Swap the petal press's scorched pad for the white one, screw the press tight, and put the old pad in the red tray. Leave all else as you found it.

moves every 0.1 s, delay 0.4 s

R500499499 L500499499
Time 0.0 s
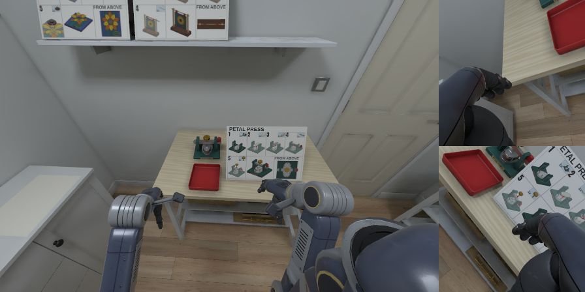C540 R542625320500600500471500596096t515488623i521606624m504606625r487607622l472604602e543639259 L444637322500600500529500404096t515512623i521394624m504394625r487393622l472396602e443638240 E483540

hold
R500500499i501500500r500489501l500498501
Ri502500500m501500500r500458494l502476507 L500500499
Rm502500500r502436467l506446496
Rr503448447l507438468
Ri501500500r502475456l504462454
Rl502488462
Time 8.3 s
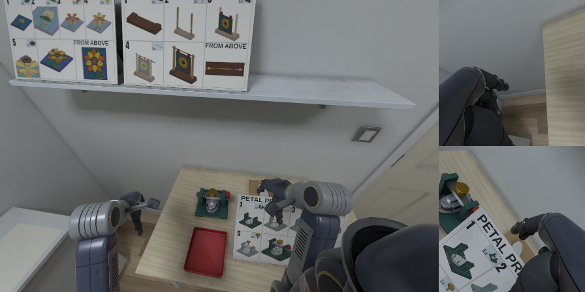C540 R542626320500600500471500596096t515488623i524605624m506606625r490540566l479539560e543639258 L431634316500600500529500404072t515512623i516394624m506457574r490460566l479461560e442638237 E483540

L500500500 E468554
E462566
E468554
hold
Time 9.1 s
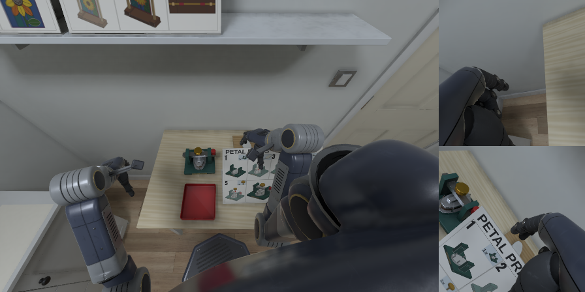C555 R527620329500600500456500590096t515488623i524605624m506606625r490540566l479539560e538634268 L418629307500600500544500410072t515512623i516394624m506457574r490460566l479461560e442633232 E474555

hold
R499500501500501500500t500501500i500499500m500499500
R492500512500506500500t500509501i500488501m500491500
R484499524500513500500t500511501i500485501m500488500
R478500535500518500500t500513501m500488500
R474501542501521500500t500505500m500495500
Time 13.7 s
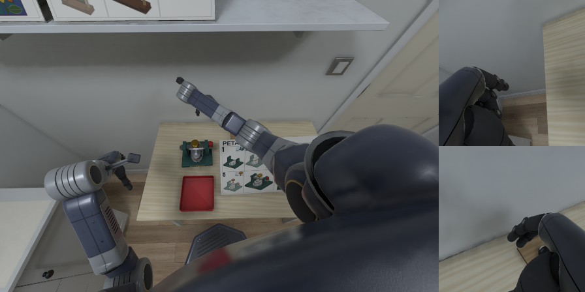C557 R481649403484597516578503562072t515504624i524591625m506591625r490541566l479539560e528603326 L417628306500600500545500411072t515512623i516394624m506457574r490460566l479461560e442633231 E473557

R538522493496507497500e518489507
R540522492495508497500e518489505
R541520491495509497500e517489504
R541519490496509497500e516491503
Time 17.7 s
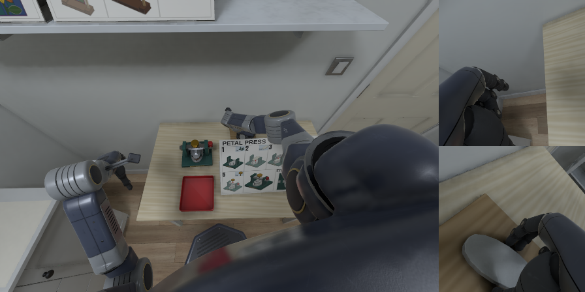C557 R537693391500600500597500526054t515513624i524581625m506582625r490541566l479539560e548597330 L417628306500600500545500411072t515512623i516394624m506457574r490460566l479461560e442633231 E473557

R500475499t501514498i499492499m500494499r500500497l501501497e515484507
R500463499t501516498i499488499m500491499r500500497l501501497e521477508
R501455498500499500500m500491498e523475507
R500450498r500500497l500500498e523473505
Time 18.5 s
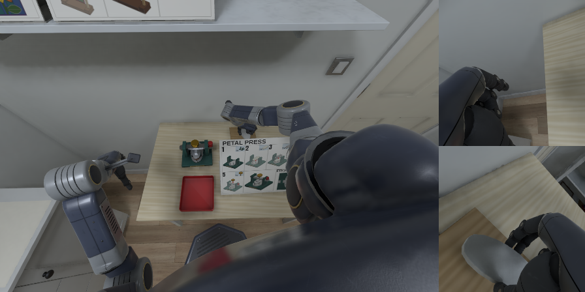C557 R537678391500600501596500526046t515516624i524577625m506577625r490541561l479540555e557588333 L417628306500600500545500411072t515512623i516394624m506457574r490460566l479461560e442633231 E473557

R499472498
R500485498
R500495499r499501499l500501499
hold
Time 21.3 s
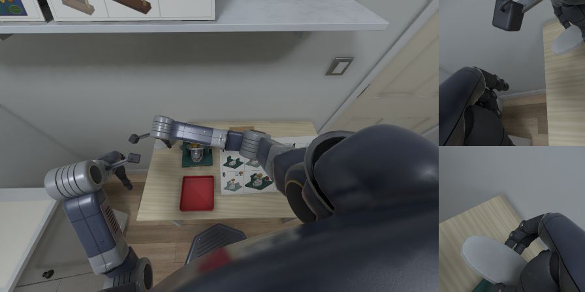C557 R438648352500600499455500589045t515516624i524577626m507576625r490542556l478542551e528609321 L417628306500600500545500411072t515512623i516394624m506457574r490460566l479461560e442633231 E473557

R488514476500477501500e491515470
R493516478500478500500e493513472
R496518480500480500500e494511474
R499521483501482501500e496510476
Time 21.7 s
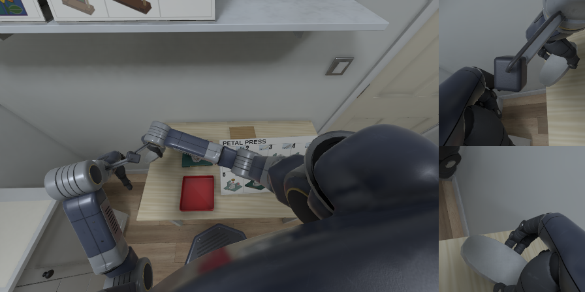C557 R427651340500600500423500564045t515516624i524577626m507576625r490542556l478542551e522619308 L417628306500600500545500411072t515512623i516394624m506457574r490460566l479461560e442633231 E473557

R503522484501484501500e498508478
R506522486500485500500e499506480
R508522488500486500500t503518497r500501499e499505483
R509522490500488500500e500505485
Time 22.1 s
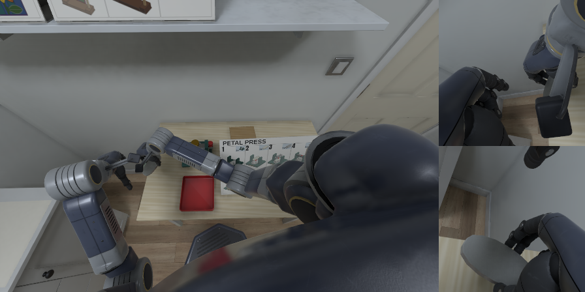C557 R424659331500600500407500537045t515516624i524577626m507576625r490542556l478542551e519624296 L417628306500600500545500411072t515512623i516394624m506457574r490460566l479461560e442633231 E473557

R510521492500489500500e501504488
R510518494500490501500e501502490
R510516495500492500500e501502492
R509513495500494500500e500502494
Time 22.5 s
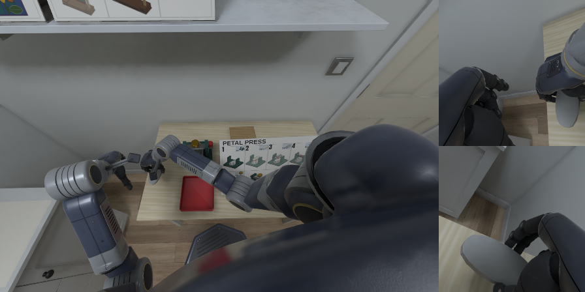C557 R426669325500600500401500516045t515516624i524577626m507576625r490543556l478542550e519628287 L417628306500600500545500411072t515512623i516394624m506457574r490460566l479461560e442633231 E473557

R507510496500495500500e500501495
R506507498500497500500e500500497
R504504498500498500500
R502502499
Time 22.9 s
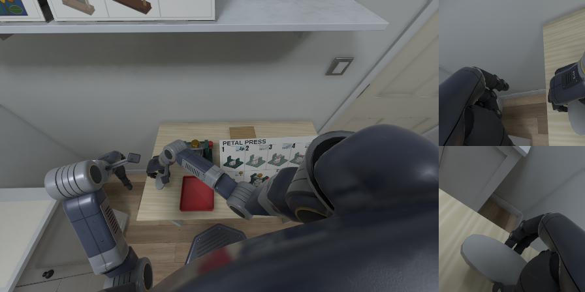C557 R430677323500600500400500502045t516516624i524577626m507576625r490543556l478542550e519629282 L417628306500600500545500411072t515512623i516394624m506457574r490460566l479461560e442632231 E473557

hold
hold
hold
Rt500518497i500490499m499493499
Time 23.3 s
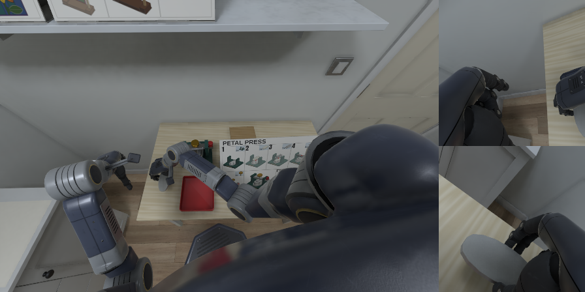C557 R432680322500600500400500497045t516516624i524577626m507576625r490543556l478542550e520630280 L417628306500600500545500411072t515512623i516394624m506457574r490460566l479461560e442633231 E473557

hold
R502499500
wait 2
R501501499
R501511499
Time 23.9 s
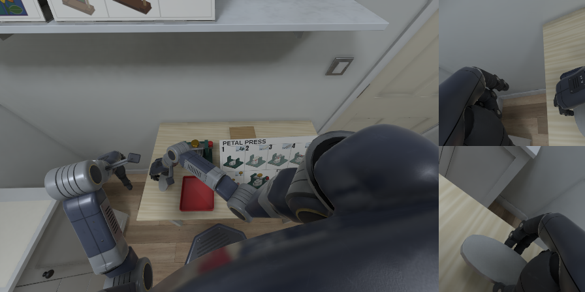C557 R432680322500600500400500497045t515516624i524577626m506576625r490543556l478542550e520630280 L417628306500600500545500411072t515512623i516394624m506457574r490460566l479461560e442633231 E473557

R501521500500499501500
R501526500499499501500
R501525500499500501500
R501520500
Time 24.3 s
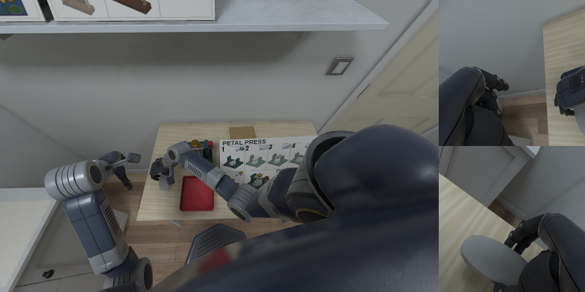C557 R432680322500600500400500497045t515516624i525577626m506576625r490543556l478542550e520630280 L417628306500600500545500411072t515512623i516394624m506457574r490460566l479461560e442633231 E473557

R501514500500500501500
R501507499t503518497m500493498
hold
hold
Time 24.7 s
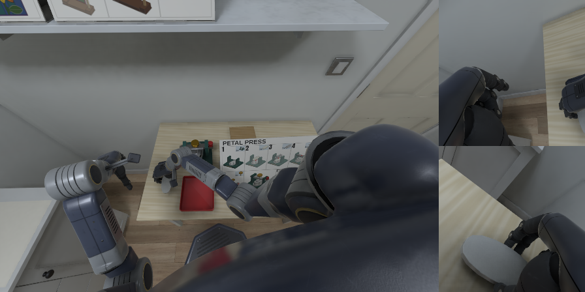C557 R432691322499600498400499497045t515516624i525577626m506576625r490543556l478542550e519629281 L417628306500600500545500411072t515512623i516394624m506457574r490460566l479461560e442633231 E473557

Rt501509499i499495499m500496499
R501500499t499500500i499500500m499500500
Rt500498500i500502500m500502500
R501498499t500497500i500503500m500503500
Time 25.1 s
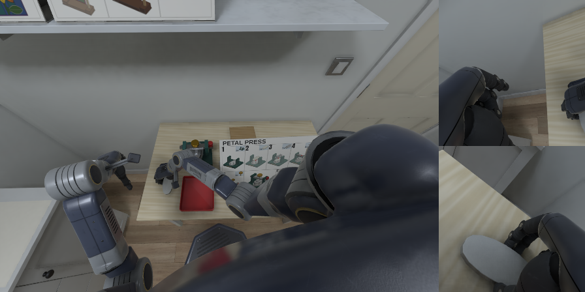C557 R432695323498600498400498497046t515516624i524577626m506577625r490543556l478542550e519629281 L417628306500600500545500411072t515512623i516394624m506457574r490460566l479461560e442633231 E473557

R501487499t500496500i501504500m500504500
R502474501t500495500i500506500m500505500r500499502l500499501
R508467508500502500500t500497500i500504500r501497503l500499503
R514465516500503500500r500498506l501498506
R520467524500505500500i499500500r500499504l501499504
R525471529500506499500
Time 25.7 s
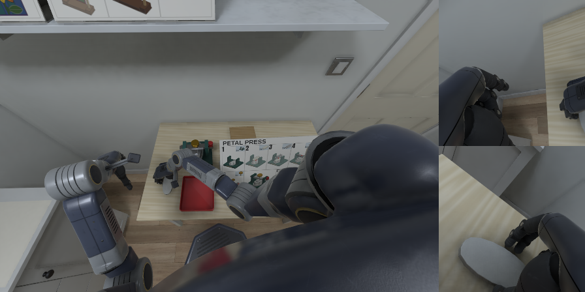C557 R432691322498600498400498497054t515512624i525581626m506580625r490543556l478542550e519629281 L417628306500600500545500411072t515512623i516394624m506457574r490460566l479461560e442633231 E473557

R528473531500506499500r500500502l500500502
R528472531501507499500
R527472531501507499500r500500502
R526472531500507499500r500500502l500500502
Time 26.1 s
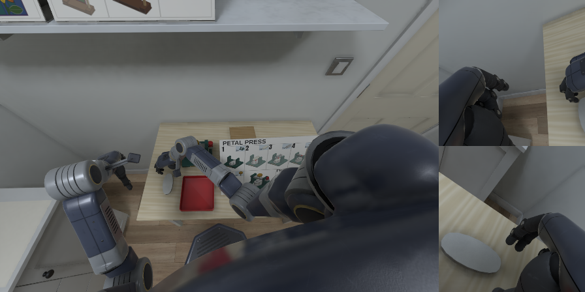C557 R439677331498600499400498503059t515510624i524584626m506583625r490541561l479540555e522630281 L417628306500600500545500411072t515512623i516394624m506457574r490460566l479461560e442633231 E473557

R527472531500507500500r500500502
R527473531500506500500r500500502
R526474530501506499500r500500502l501500501
R524475528501506499500
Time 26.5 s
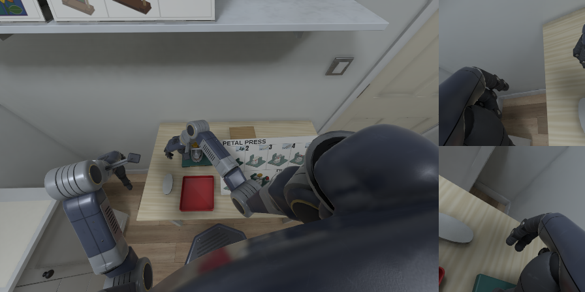C557 R451665345499600500401499513059t515510624i523584626m506583625r490541563l478540557e522630284 L417628306500600500545500411072t515512623i516394624m506457574r490460566l479461560e442633231 E473557

R520480522500505499500e493493514
R514485515500503499500
R507492507
R503497502500501500500
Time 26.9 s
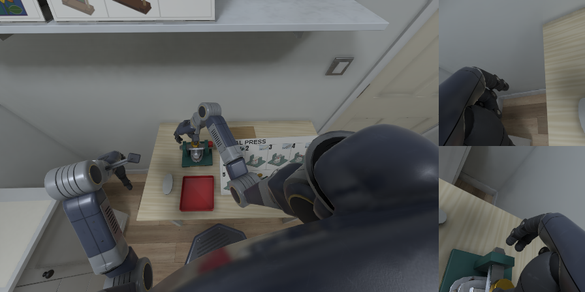C557 R462653358500600500403499523059t515510624i523584626m506583625r490540566l479539559e521628290 L417628306500600500545500411072t515512623i516394624m506457574r490460566l479461560e442633231 E473557

hold
hold
hold
hold
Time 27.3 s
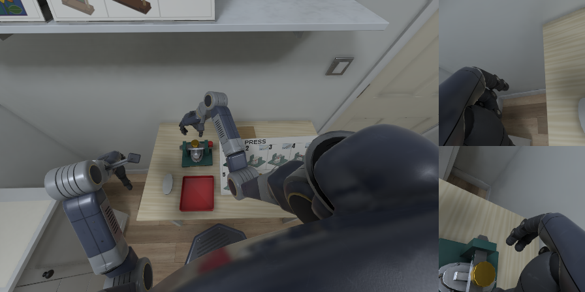C557 R467648364500600500404500527059t515510624i523584626m506583625r490540566l479539559e519625294 L417628306500600500545500411072t515512623i516394624m506457574r490460566l479461560e442633231 E473557

R499500498
hold
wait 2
R501502499500518500500
R501505499500537500500
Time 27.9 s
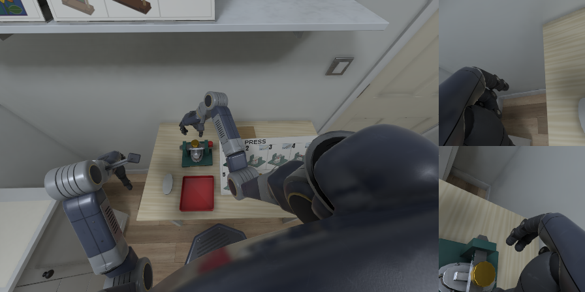C557 R467648364500600500404500527059t515510624i523584626m506583625r490540566l479539559e519625294 L417628306500600500545500411072t515512623i516394624m506457574r490460566l479461560e442633231 E473557

R501506498500546500500
R500506498501549500500
R500506499501550499500
R500506500501551499500
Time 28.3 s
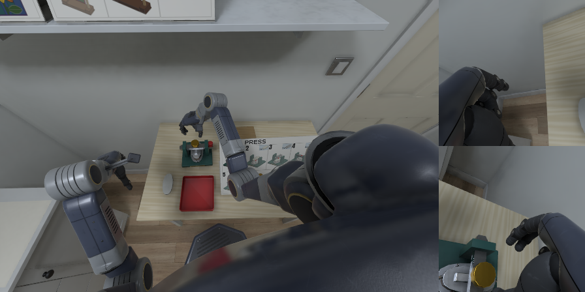C557 R467649364500600500407500537059t515510624i523584626m506583625r490540566l479539559e520626292 L417628306500600500545500411072t515512623i516394624m506457574r490460566l479461560e442633231 E473557

R500506500500551500500
R500506500501551500500
R500506499501551499500
R500505499500550499500
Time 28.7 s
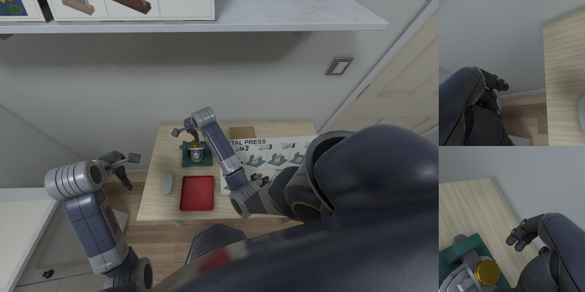C557 R467652364500600500455501589059t515510624i523584626m506583625r490540566l479539559e521630282 L417628306500600500545500411072t515512623i516394624m506457574r490460566l479461560e442633231 E473557

R501505499500550499500
R501505499500550499500
R500504499500546500500
R501503499500538500500
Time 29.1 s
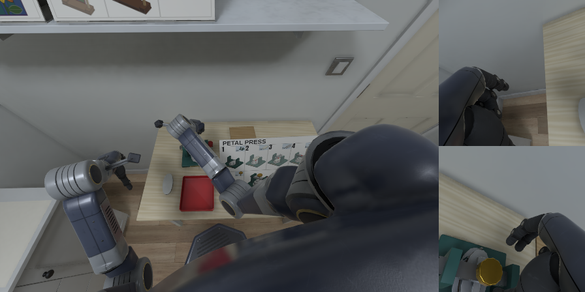C557 R467655364500600500529500596059t515510624i523584626m506583625r490540566l479539559e511626283 L417628306500600500545500411072t515512623i516394624m506457574r490460566l479461560e442633231 E473557

R501501499500522500500
R502499499500508500500
hold
hold
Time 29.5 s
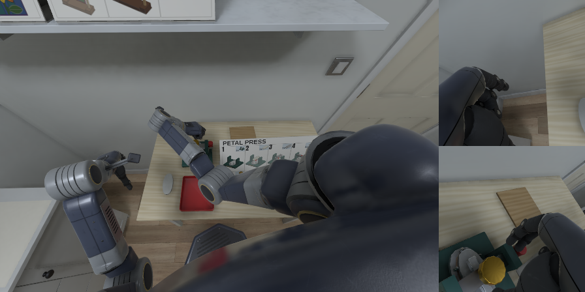C557 R467657364500600500586500551059t515510624i523584626m506583625r490540566l479539559e496614291 L417628306500600500545500411072t515512623i516394624m506457574r490460566l479461560e442633231 E473557

hold
hold
R501500500
R501500500
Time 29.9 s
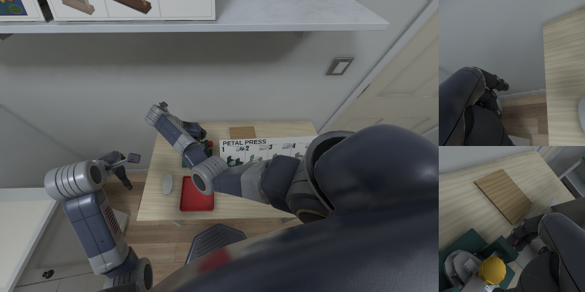C557 R468658364500600500594500533059t515510624i523584626m506583625r490540566l479539559e493609295 L417628306500600500545500411072t515512623i516394624m506457574r490460566l479461560e442633231 E473557

hold
hold
R501508500t500501500i500501500m500499500
R501517500t501506500i500498500m500497500r500500499
R501518500t500503500r500499500
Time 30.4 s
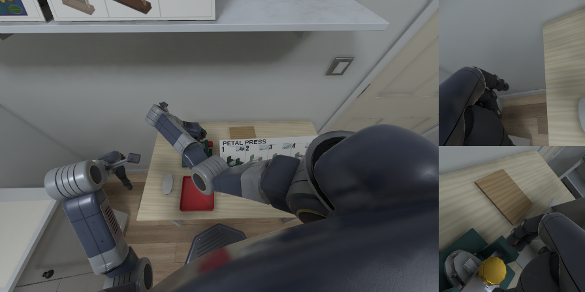C557 R468658364500600500594500533059t515510624i523584626m506583625r490540566l479539559e493609295 L417628306500600500545500411072t515512623i516394624m506457574r490460566l479461560e442633231 E473557

R501515500t500502500i500496500
R501512500t500505500i500498500m500497500r500500499
R501510499t500499500m500499500r500501500
R501506498t500499500
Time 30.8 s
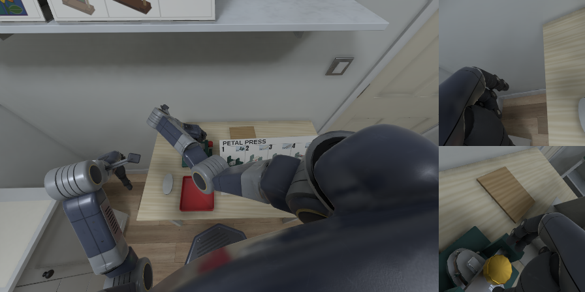C557 R467663364501600500594500533055t515513624i523583626m506582625r490540566l479539559e493609296 L417628306500600500545500411072t515512623i516394624m506457574r490460566l479461560e442633231 E473557

Rm500501500r500500501
hold
hold
hold
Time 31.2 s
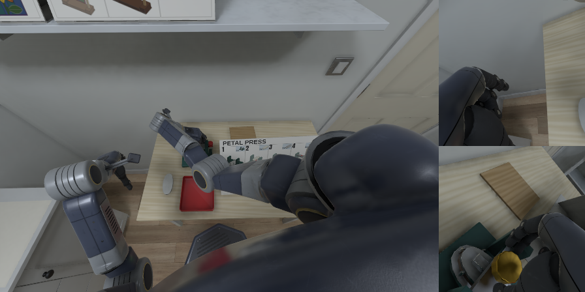C557 R467668364500600500594500533050t515515625i523581626m506579625r490540566l479539559e493609296 L417628306500600500545500411072t515512623i516394624m506457574r490460566l479461560e442633231 E473557

hold
R502498499
hold
R501499499
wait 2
Rt500504500i500496500m500496500
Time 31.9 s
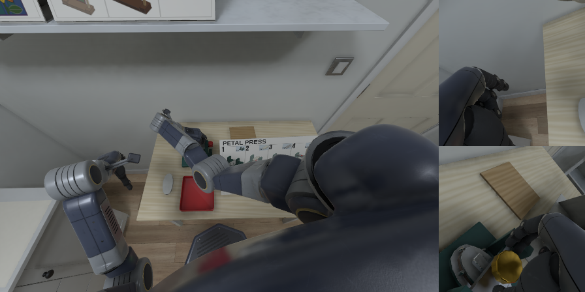C557 R468668364500600500594500533052t515513624i523581626m506580625r490540566l479539559e493609296 L417628306500600500545500411072t515512623i516394624m506457574r490460566l479461560e442633231 E473557

R501499499500501500500t500505500i500495500m500495500
Rt500505500i500495500m500495500
R501499499500500500500t500505500i500494500m500495500
Rt500504500i500494500m500495500
Rt500504500i500493500m500495500
Rt500499500i500493500m500495500
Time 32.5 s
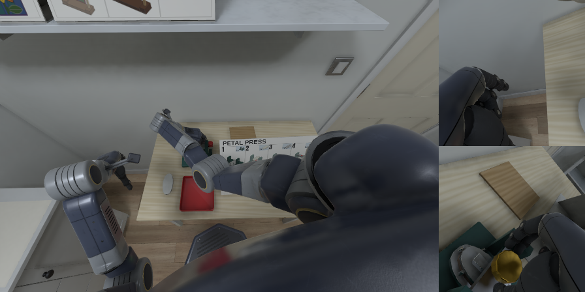C557 R468668364500600500595500532045t515517625i523577626m506576625r490540566l479539559e493609296 L417628306500600500545500411072t515512623i516394624m506457574r490460566l479461560e442633231 E473557

R501500499500499500500t500506499i500496499m500497499
R501500499500494500500t501519496i499491497m500493497r500500497l500500498
R500500499500488501500t503531491i498487495m500489495
R501499499500486500500t502533490i498484495m500487495r500500497l501500497
